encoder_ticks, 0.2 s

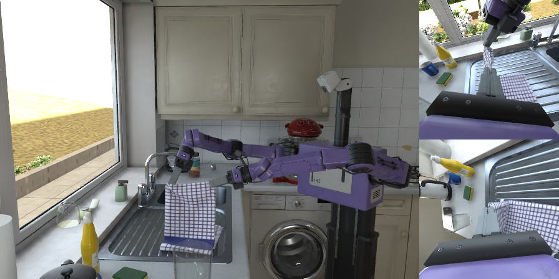R joints 96 51 102 69 -74 -79 -98, 717 -356 249, 62 13 -77, -48 -72 -51, 2. L joints 112 0 67 76 -133 -21 -114, 615 -227 251, 61 -73 -32, -79 -51 -34, 3. Torso joints 779. Camera 1502 753 634, -66 -74 -15, -75 66 0
3135,2629,3205,2830,1208,1144,928,2,3325,2046,2813,2918,531,1812,752,3,779

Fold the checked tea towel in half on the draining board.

3098,2681,3220,2808,1363,1064,809,2,3306,2002,2798,2938,501,1791,716,1,778
